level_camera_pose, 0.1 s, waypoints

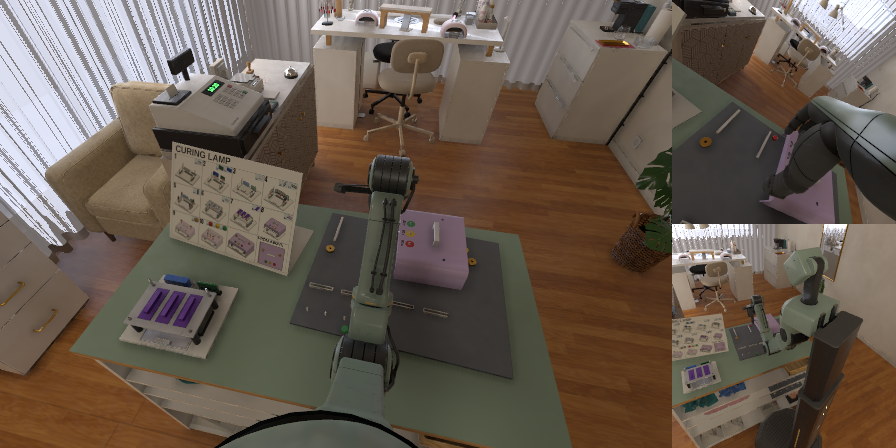R 111 588 593, 0 100 1, 25 -1 97, 58, tips 20 3 149, 20 109 150, 8 52 89, -13 49 80. Base. Camera 781, 0 72 70, 100 0 0
R528647398500600501525499597058t500500500i500500500m500500500r500500500 B500500500

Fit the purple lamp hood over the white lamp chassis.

R543648400500600501526499596059i500501500r500500499
